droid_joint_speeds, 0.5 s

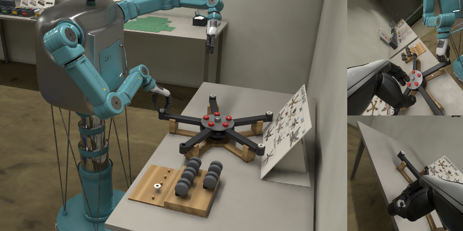R joints 35 -2 -84 99 -2 -82 59, 303 143 111, 2 2 -100, 86 50 2, 14, tips 16 30 124, 24 61 126, 6 58 125. L joints 106 67 -99 86 126 -73 -61, 471 343 366, 0 0 -100, -26 97 0, 36, tips 15 -21 124, 24 -72 125, 6 -72 125. Torso joints 387. Base. Camera 864 -1445 941, -27 85 -46, 95 31 2

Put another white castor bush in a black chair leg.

[0.00, 0.00, 0.00, 0.00, 0.00, 0.00, 0.00, 0.77, 0.000, -0.020, 0.002, 0.000, 0.018, 0.002, -0.001, 0.018, 0.002, 0.00, 0.00, 0.00, 0.00, 0.00, 0.00, 0.00, 0.62, 0.000, 0.000, 0.000, 0.000, 0.000, 0.000, 0.000, 0.000, 0.000, 0.000, 0.000, 0.000, 0.000]
